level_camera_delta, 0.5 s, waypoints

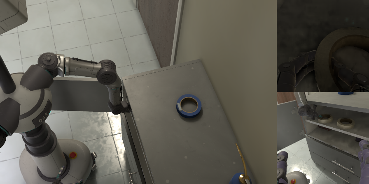R -259 1508 506, 59 32 74, 78 -2 -62, 83, tips 0 -50 96, 8 49 97, -8 49 97. L 38 1693 910, 79 56 24, 28 1 -96, 10, tips 0 11 95, 8 -11 97, -8 -11 96. Camera 2358, 0 86 51, 100 0 0

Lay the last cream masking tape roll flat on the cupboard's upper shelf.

R501500500 L496492499505500482509t500506500i500493500m500494500
